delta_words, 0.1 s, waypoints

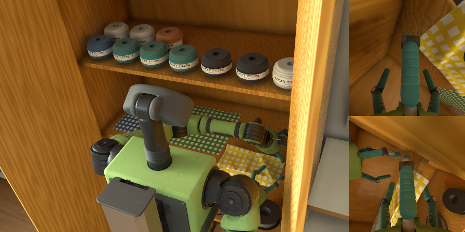R 227 1054 943, 73 0 68, 59 50 -64, 77. L 276 1003 1031, 52 76 40, -60 66 -46, 98. Camera 1073, -8 61 79, 99 13 0

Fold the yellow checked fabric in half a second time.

R right 0 tipaway 0 close 40 L right 0 close 40
